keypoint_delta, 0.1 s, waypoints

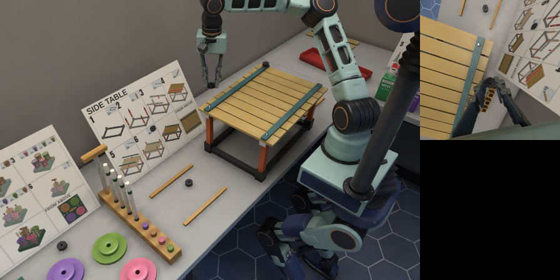R 5 634 1017, 0 100 0, -100 0 9, 25. Base. Camera 880, 0 67 74, 100 0 0

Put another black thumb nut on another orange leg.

R500472436474500513528500485 B499500500
